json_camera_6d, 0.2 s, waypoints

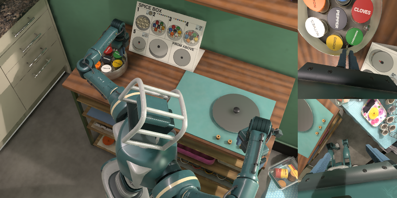R 379 214 1323, 4 58 81, 43 72 -54, 110. L -152 -262 1976, 5 58 81, 50 -72 48, 9. Base. Camera 2348, -4 -58 -81
{"right": {"position": [0.379, 0.214, 1.323], "rotation": [0.901, -0.375, 0.220, 0.432, 0.723, -0.538], "gripper": 0.110}, "left": {"position": [-0.152, -0.262, 1.976], "rotation": [-0.867, -0.382, 0.321, 0.497, -0.720, 0.484], "gripper": 0.009}, "base": [0.000, 0.000, 0.000]}

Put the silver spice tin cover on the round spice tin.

{"right": {"position": [0.379, 0.214, 1.323], "rotation": [0.901, -0.375, 0.220, 0.432, 0.723, -0.538], "gripper": 0.110}, "left": {"position": [-0.148, -0.261, 1.974], "rotation": [-0.866, -0.382, 0.321, 0.497, -0.720, 0.485], "gripper": 0.012}, "base": [0.000, 0.000, 0.000]}
